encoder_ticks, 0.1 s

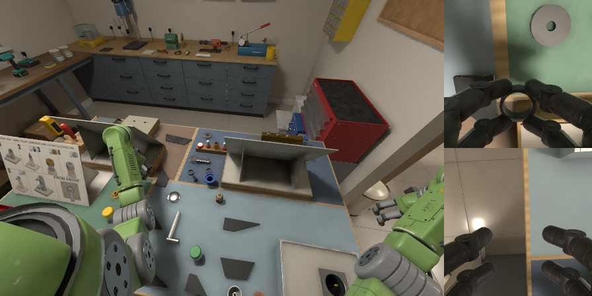R joints 43 2 76 35 119 149 -14, 430 -519 171, 0 0 -100, 0 100 0, 44, tips 18 -30 146, 18 30 147, -18 30 147, -18 -30 147. L joints 36 18 26 72 114 155 -13, 477 480 93, 0 0 -100, 3 100 0, 10, tips 19 13 145, 18 -13 145, -18 -13 145, -18 13 146. Torso joints 756. Base. Head 11 47. Camera 111 16 763, 67 13 -73, 19 -98 0
2534,2076,2915,2441,3401,3745,1891,44,18,-30,146,18,30,147,-18,30,147,-18,-30,147,2452,2251,2340,2868,3348,3807,1899,10,19,13,145,18,-13,145,-18,-13,145,-18,13,146,756,0,0,2048,2175,2583

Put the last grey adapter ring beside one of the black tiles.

2533,2077,2913,2440,3401,3744,1892,45,18,-30,146,18,31,147,-18,31,147,-18,-31,147,2381,2255,2352,2851,3342,3815,1862,0,18,7,143,18,-4,142,-18,-3,142,-18,3,142,756,0,0,2048,2175,2583
